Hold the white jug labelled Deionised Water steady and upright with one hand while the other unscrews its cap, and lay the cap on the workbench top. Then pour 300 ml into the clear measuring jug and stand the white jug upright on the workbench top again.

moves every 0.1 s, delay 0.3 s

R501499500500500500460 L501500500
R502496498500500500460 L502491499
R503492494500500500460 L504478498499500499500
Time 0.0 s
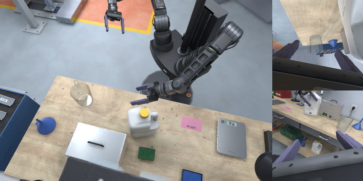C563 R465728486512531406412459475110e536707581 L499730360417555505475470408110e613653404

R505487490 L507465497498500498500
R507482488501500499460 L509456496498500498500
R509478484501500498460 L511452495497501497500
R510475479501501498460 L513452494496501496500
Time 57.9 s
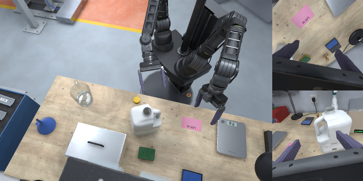C563 R526714362516544412402499482110e536652498 L585705322495593463539468414110e623653424

hold
hold
hold
hold
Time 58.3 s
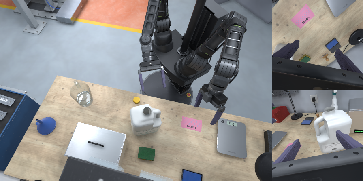C563 R526714362516544412402499482110e536652498 L585705322495593463539468414110e623653424

done
